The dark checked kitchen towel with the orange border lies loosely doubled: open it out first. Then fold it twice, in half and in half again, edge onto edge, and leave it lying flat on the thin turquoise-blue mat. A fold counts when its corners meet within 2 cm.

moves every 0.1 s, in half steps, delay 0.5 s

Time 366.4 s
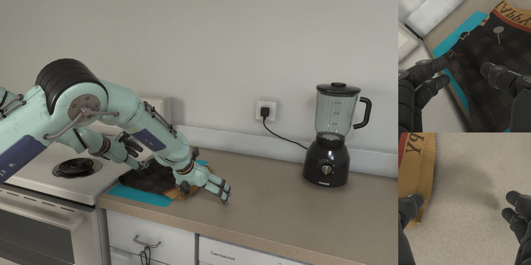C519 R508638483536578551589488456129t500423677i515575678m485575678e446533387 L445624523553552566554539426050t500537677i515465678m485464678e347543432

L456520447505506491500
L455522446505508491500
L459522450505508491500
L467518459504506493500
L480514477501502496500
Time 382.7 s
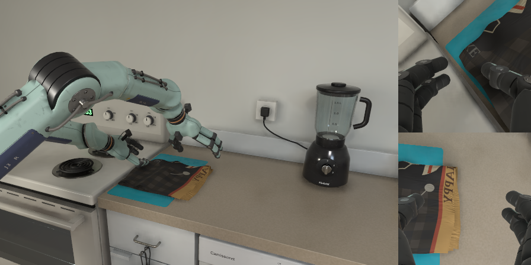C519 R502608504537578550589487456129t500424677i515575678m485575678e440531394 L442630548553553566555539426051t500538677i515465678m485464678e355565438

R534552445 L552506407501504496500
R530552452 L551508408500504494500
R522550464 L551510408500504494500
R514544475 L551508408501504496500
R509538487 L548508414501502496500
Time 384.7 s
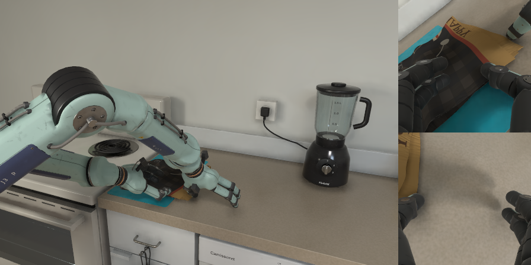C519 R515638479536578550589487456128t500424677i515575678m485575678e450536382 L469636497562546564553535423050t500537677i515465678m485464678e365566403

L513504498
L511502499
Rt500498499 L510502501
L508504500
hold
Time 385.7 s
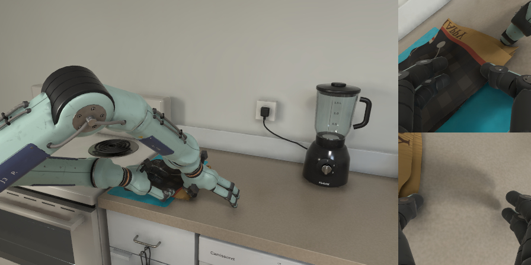C519 R514638479536578550589487456130t500423676i515575678m485575678e449536383 L473637496562547563553535423050t500537677i515465678m485464678e368577396

R499504501 L506504503
R497504500 L508504500
R497504497 L510504498
R497504497t500500501 L510502498t500501500
R498506496 L510504498
L508504500
R500506497t500501500 L508504500
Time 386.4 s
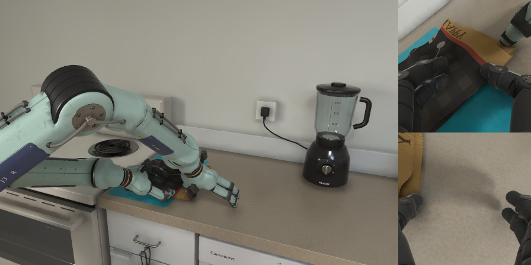C519 R514638479536578550589487456130t500422676i515575678m485575678e449536383 L473637495562547564553535423050t500537677i515465678m485464678e368579395

hold
hold
hold
hold
L503494503t500501500
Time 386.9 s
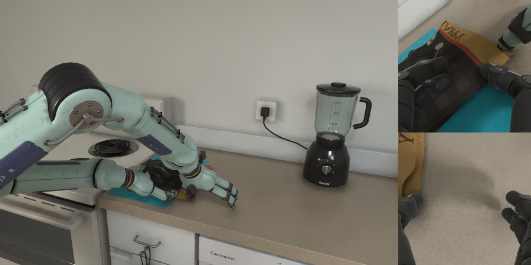C519 R513638478536578551589488456130t500423677i515575678m485575678e449535382 L475637495562547564553535423050t500537677i515465678m485464678e369583394

L504486504
L506476505
L507476507
L519482515t500499500
L531492523
L535500527
Rt500501500 L536502522
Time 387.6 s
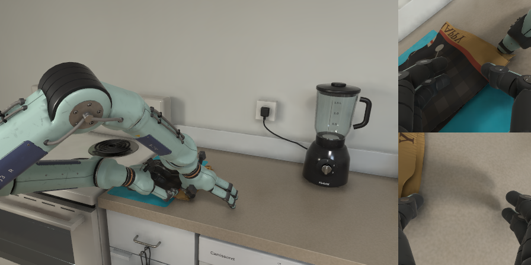C519 R513638478536578551589488456129t500423677i515575678m485575678e448535382 L476635495562547564553535423051t500538677i515465678m485464678e368582395

L526510516
L515518511
L509520505
L504518504
L503518503
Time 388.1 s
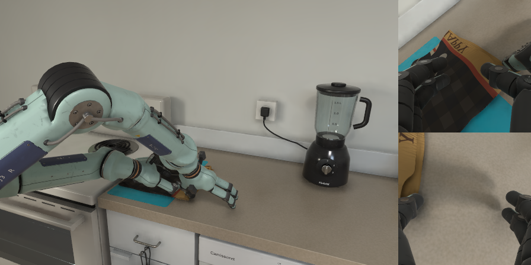C519 R513638478536578551589488456129t500423677i515575678m485575678e449535382 L482631499561547564553535423050t500537677i515465678m485464678e369591404

L501518501
L500518503
L502516504
R506500500 L503510503
R510494501
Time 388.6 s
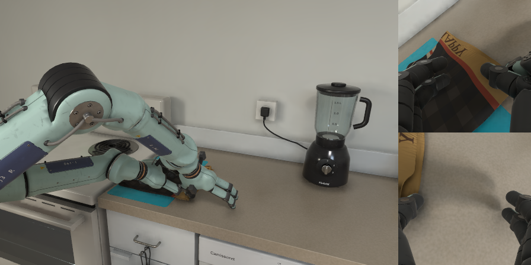C519 R513638478536578551589488456129t500423677i515575678m485575678e449535382 L484634500562547563553535423050t500537677i515465678m485464678e368594408

R513484504
R512476505
R510468509
R512464511
R511466512
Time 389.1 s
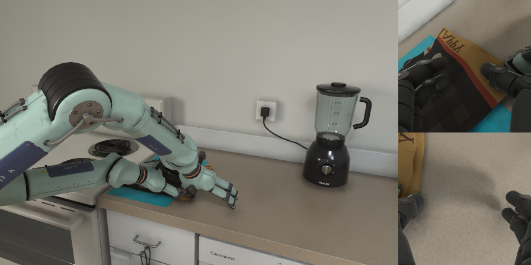C519 R513638477536579550589487456129t500423677i515575678m485575678e449535381 L484637500562547564553535423050t500537677i515465678m485464678e368596408

R508472512
R501474514 L501494501
R494474513e492486490 L500484500
R488470516e490484491 L496472499
R485468519 L490468499
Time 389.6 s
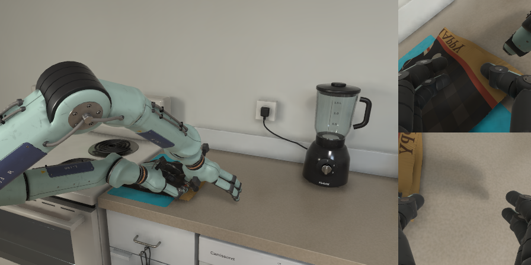C519 R516630479536578550589487456129t500424677i515575678m485575678e449534380 L484637500562547564553535423050t500537677i515465678m485464678e368596408

R483470525 L474472496
R480474528 L456478489
R480480525 L450488487e493418439
R483486522 L460496488e491432459
R487494518 L470500494e490444478
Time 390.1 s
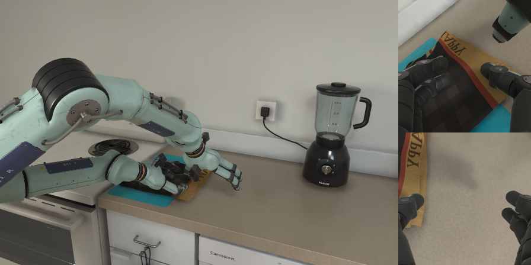C519 R515622482536578550589487456129t500424677i515575678m485575678e447532379 L483632500562546564553535423050t500537677i515465678m485464678e369591405

R488496516 L474500496e490444491
R489496515 L476500497e486442498
R490494518 L473502497e482436508
R490494518 L470504500499498501500e474424528
R485494519 L467500497e463408547
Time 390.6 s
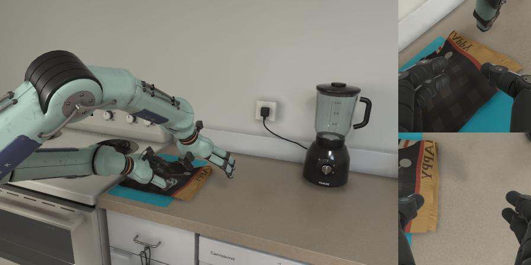C519 R510615488536578550589487456129t500424677i515575678m485575678e444529382 L473627497562546563553535423050t500537677i515465678m485464678e367573395

R479492527 L458494489e457404547
R473490532 L450492484499502499500e454410536
R471488535 L443494483e453422528
R471488538 L441494484e454430521
R473490535 L448496488e462446512
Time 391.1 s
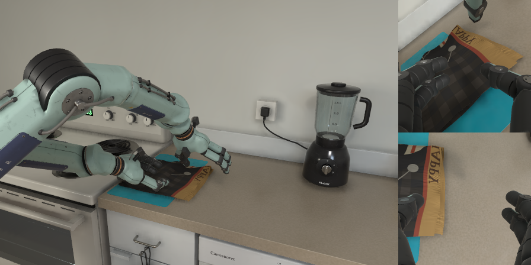C519 R507613491536578550589487456129t500424677i515575678m485575678e443529384 L466627496561547564554535423050t500537677i515465678m485464678e361555402

R485494519 L471498496e479470502
Le493490496
hold
hold
hold
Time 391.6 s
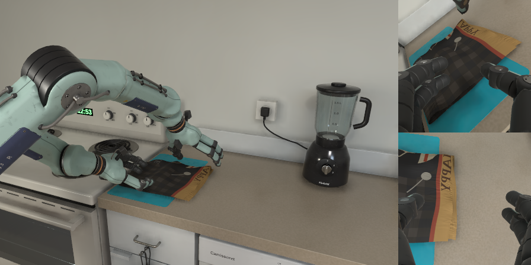C519 R500610499536579550589487456129t500424677i515575678m485575678e439528390 L452624491562546563553534423050t500537677i515465678m485464678e350537410

hold
hold
L499504501
hold
hold
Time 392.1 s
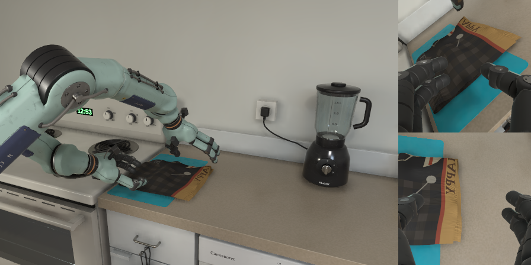C519 R499609501537578550589487456129t500424677i515575678m485575678e439528390 L450624490562546563553534423050t500537677i515465678m485464678e349536410

hold
R502518486 L478508515
R503532470 L456512528501500501500
R503544455 L438512538
R503548449 L431514540501500501500
R504552445 L424516542501500501500
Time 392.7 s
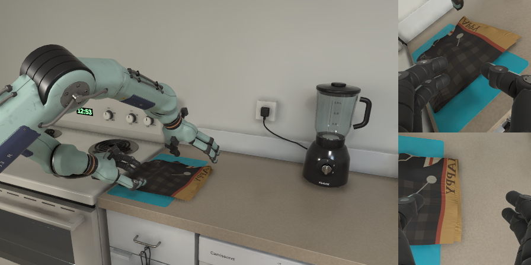C519 R499609501536578550589487456129t500424677i515575678m485575678e439528390 L450624490562547563553534423050t500537677i515465678m485464678e349536410

R503552446 L426518540
R503546452 L435516539
R502538462 L448514531501500501500
R502524477 L470508518
L490504508
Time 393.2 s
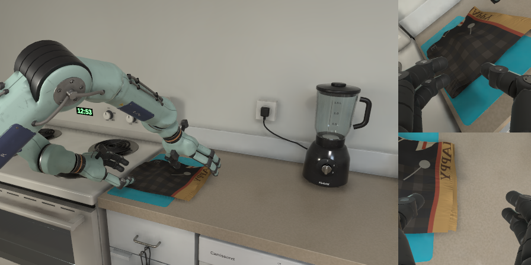C519 R499619489537578550589487456129t500424677i515575678m485575678e439525384 L434627499561546564553536423050t500537677i515465678m485465678e341530423

hold
hold
hold
L501510487504502496500
L501516469507506490500
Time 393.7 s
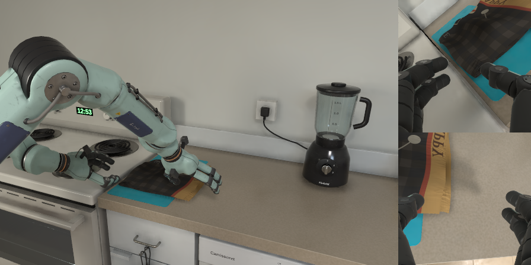C519 R500627480537578550589487456129t500424677i515575678m485575678e439524381 L423629505561546565553537424050t500537677i515465678m485465678e334527432

L501522455509508487500
L500522449511508485500
L502522450511508485500
R501504501 L502518459509506487500
L502512477507504493500e518512489
L501508493
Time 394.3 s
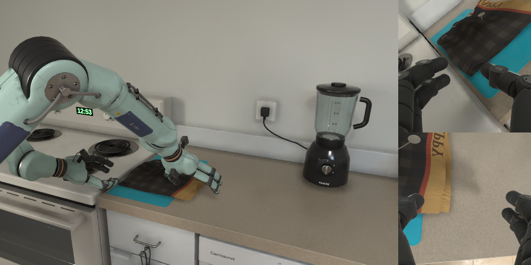C519 R500627480536578550589487456129t500424677i515575678m485575678e439524381 L423631499565540565553537424050t500537677i515465678m485465678e335529433

hold
hold
hold
R501504501 L503496527496498504500
R501508501 L507488552492496509500
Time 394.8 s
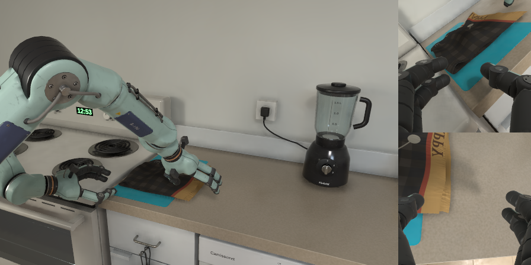C519 R500627480536578550589487456129t500424677i515575678m485575678e439524381 L423633490571529564553538424050t500537677i515465678m485465678e339533433

R500510500 L511480575489494512500
R499510501 L511480583488492516500
R500510500e498498493 L511482583488492516500
R500510500e500498494 L514486577488494513500
R501512499e498496496 L513498569491494510500
R500512500e497496497 L514508559493496507500
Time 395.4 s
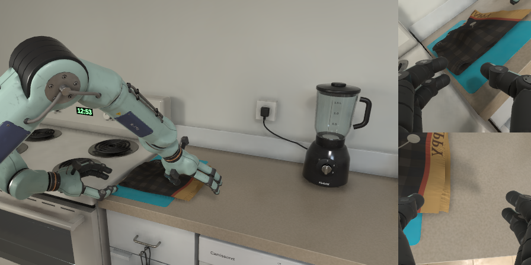C519 R500627480537578550589487456129t500424677i515575678m485575678e439524382 L424632495569533564553538424050t500537677i515465678m485465678e338532434

R500514500e497496497 L514518547496498504500
R500512500e496496499 L510522539499498504500
R500512500e496494499 L508524524499498501500
R500512500e496496499 L507524507
R501512499e496496499 L506520503
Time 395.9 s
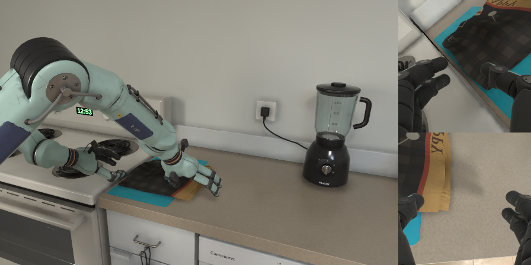C519 R500629479537578550589487456129t500424677i515575678m485575678e439524382 L426628515561547564553537423050t500537677i515465678m485465678e336531437

R501512499e496496499 L507518501
R503510500e496494499 L508514500
R501510501e496494499 L507512498
R500508500e496494499 L507510498
R500508500e494494497 L506512500
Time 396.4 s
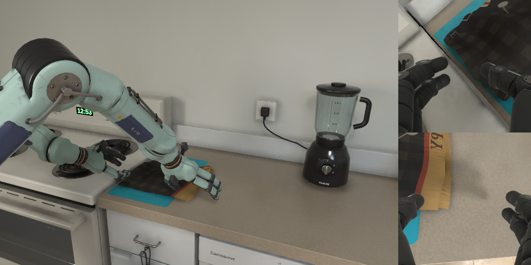C519 R499632479536578550589487456129t500424677i515575678m485575678e439525383 L429633523558550564553536423050t500537677i515465678m485465678e339537440

R500508500e494494497 L506512500
R501510501e496496499 L501512501
R501508501e494496500 L501508501
R501510501e494496500 L500508503499500501500t500501500
R501510501e494496500
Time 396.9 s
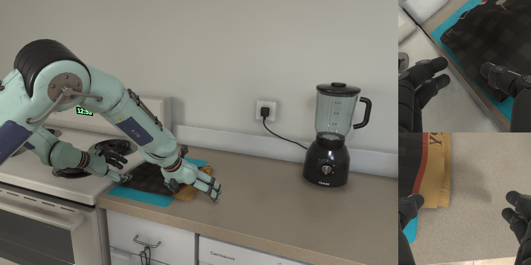C519 R499634478536578550589487456129t500424677i515575678m485575678e439525384 L431636522558550564553536424050t500537677i515465678m485465678e341540440

R500512503e496496502 Lt500502501
R500512503e496496502
R500512503e494496503 Lt500503501
R503510503e494496503
R503510503e496496502
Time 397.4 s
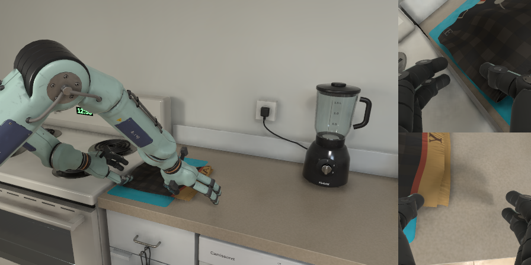C519 R499635478537578550589487456129t500424677i515575678m485575678e439525385 L431637522558550564553536423049t500536676i515465678m485465678e341541440

R504508501e497496497
R506508500t500499500e498496496 Lt500503500
R508506500e500498494
R511506499e500498494
R511506499t500501500e500498494 Lt500503501
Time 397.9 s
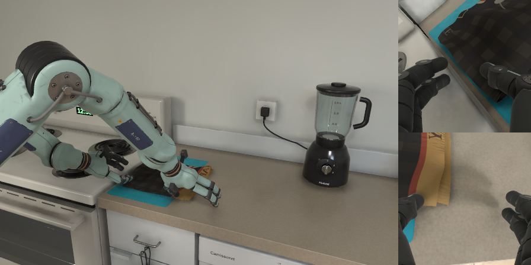C519 R499637478536578550589487456129t500424677i515575678m485575678e439526387 L431637522558550564553536423049t500536677i515465678m485465678e341541440

R511506499e501498496
R514506499e501498496
R514506499t500503501e500498494 Lt500503501
R511506499e500498494 L501508501
R511504499t500504501e498496496
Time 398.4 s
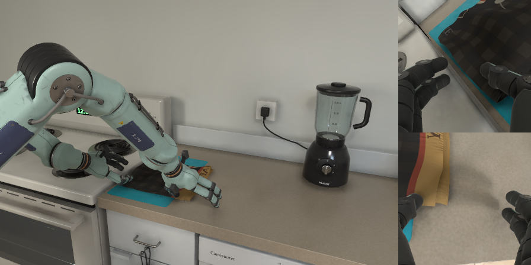C519 R500637477536578551589488456131t500421676i515575678m485575678e440527385 L431637522558550564553536423050t500536676i515465678m485465678e341541440

Rt500505501e496494499 Lt500503500
Lt500503500
Rt500504501
hold
hold
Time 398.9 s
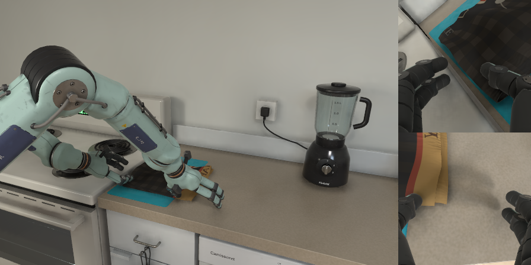C519 R502638477536578551589488456131t500421676i515575678m485575678e442528384 L431637522558550564553536423050t500537677i515465678m485465678e341541440

R504500501
R503494503
R502490504t500503500
R500488506t500499500 L501506501
R506488503 L500492500
R513486501t500497500 L503478497
R518482501 L511460491t500501500
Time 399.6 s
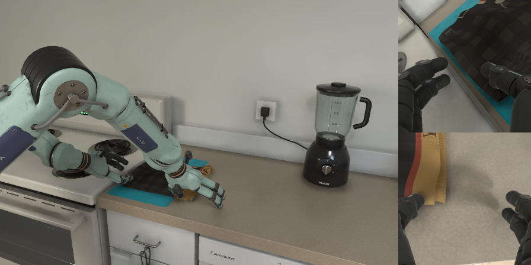C519 R503637476536579550589487456127t500425677i515575678m485575678e442528383 L431637522558550564553536423050t500537676i515465678m485465678e341541440

R524480500 L525454482t500498500
R533486500 L554468470501500499500
R540492498 L583490459t500498500
R544500496 L598504454500500497500
R544506496 L600504453
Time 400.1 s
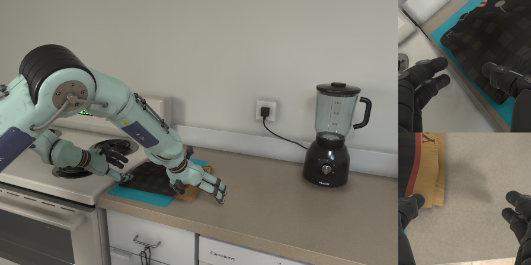C519 R505633477537579550589487456129t500424677i515575678m485575678e443527381 L432632521558550564553536423053t500540677i515465678m485465678e341538437

R537510498 L591504456501500496500
R531514501 L586502459
R523518499 L582504463503502497500
R513516501 L582502461e542598427
R506516503 L576506464500500497500e532596450
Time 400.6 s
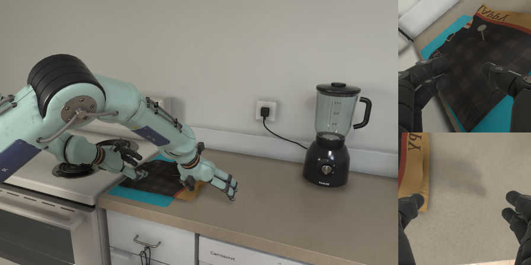C519 R514630475536579550589487456129t500423677i515575678m485575678e449532377 L452628511559550564553535423051t500537677i515465678m485465678e354546419

R503518503e504502496 L565516470500500497500e520584475
R500520503e501502496 L549528479e514566488
R500520503e500500497 L526532489
R499518504e499498499 L510528498
R499516501 L502524504
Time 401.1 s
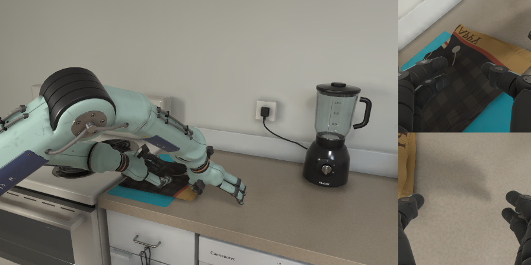C519 R519633475536579550589487456129t500423677i515575678m485575678e452536377 L473628500561548563553535423051t500537677i515465678m485465678e366571401

R499514501 L502522504
R501510501
L500506503
Rt500500499
L503504503
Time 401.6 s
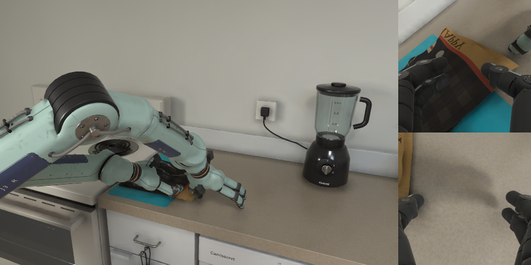C519 R519637475536578550589487456129t500423677i515575678m485575678e453538378 L480634496561547563553534423051t500537677i515465678m485465678e368583401

hold
hold
R499504501
R497504503
R495504506
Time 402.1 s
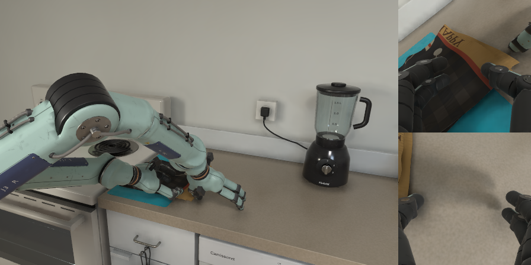C519 R519638475536578550589487456129t500423677i515575678m485575678e453538377 L480636496561547563553534423051t500537677i515465678m485465678e368584401

R492504506t500499500
R492504506
R490504508
R490504508
R492504506
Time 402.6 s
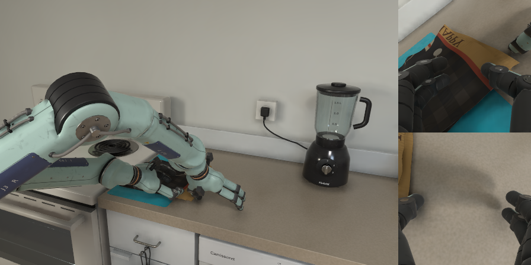C519 R519638475536578550589487456129t500424676i515575678m485575678e453538378 L480636496561547563553534423051t500537677i515465678m485465678e368584401

R493504505
R492506506
R490504508
R492504506t500499501
R493504505
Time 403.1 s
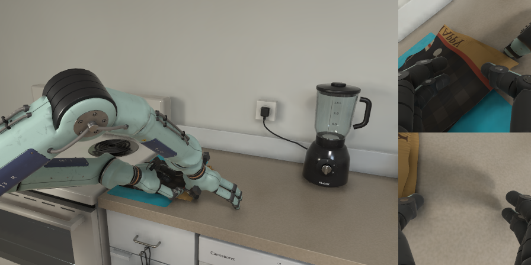C519 R516638476536578550589487456129t500424676i515575678m485575678e451537379 L480636496561547563553534423051t500537677i515465678m485465678e368584401

R492506506
R492506506t500498500
R493506507
Rt500497499
R499506504 L500506503
